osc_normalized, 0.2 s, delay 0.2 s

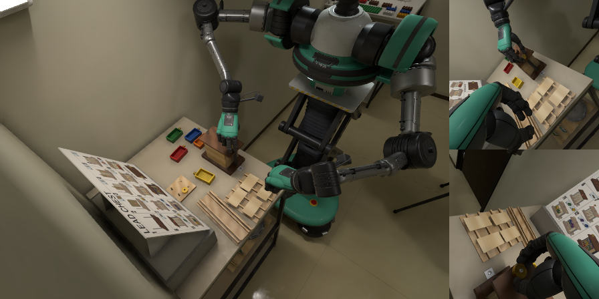R 433 -137 940, 2 1 -100, 84 54 2, 21, tips 15 28 125, 24 65 126, 6 64 126, -10 41 66, -21 39 59. L 527 135 1019, 9 -1 -100, 21 98 0, 13, tips 15 -33 124, 24 -61 125, 7 -61 125, -10 -40 66, -21 -39 60. Base. Camera 862 297 1672, -41 -48 -78, -67 74 -9

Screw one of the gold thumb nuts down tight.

[-0.004, -0.001, -0.004, -0.002, 0.004, -0.195, 0.93, 0.003, 0.033, -0.008, -0.005, -0.010, -0.006, -0.002, -0.011, -0.004, 0.000, 0.000, -0.015, 0.008, -0.002, -0.020, 0.000, 0.000, 0.000, 0.000, 0.000, 0.000, 0.73, 0.000, 0.000, 0.000, 0.000, 0.000, 0.000, 0.000, 0.000, 0.000, 0.000, 0.000, 0.000, 0.000, 0.000, 0.000, 0.000, 0.000, 0.000]
